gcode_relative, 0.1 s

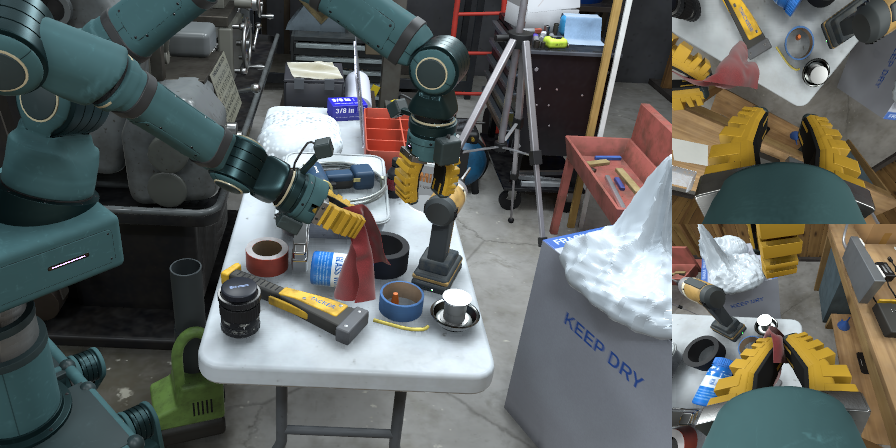R 489 415 256, 56 67 -49, 80 -59 12, 0. L 549 508 303, -1 3 -100, 36 93 2, 36. Camera 1095 -239 772, -60 62 -51, 70 72 4

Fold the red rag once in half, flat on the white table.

T1 G91 G1 X-0.9 Y0.0 Z-0.2 A-2.6 B0.4 C0.9 S0.3
T2 G91 G1 X2.6 Y3.2 Z-1.7 A-0.5 B-0.3 C-3.7 S34.7
